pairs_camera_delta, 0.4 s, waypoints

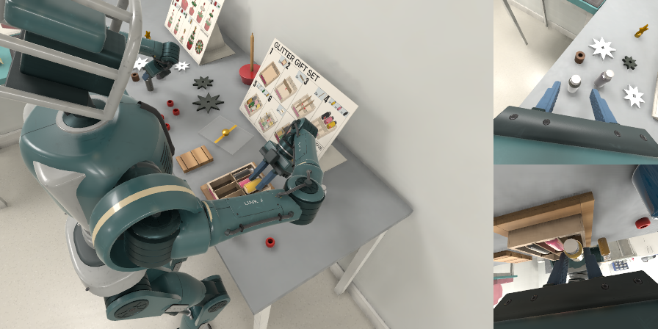R 30 53 988, -65 71 26, 51 67 -54, 29. L -377 -360 1288, -55 10 83, 63 -60 49, 56. Base. Camera 868, 0 -63 -78

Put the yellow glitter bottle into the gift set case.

R: position x=-1 y=+7 z=+8 rotation rx=+0.0 ry=+0.1 rz=+0.0 grip=-5 | L: position x=+0 y=+0 z=+0 | base forward=+0 left=+0 turn_left=+0.0
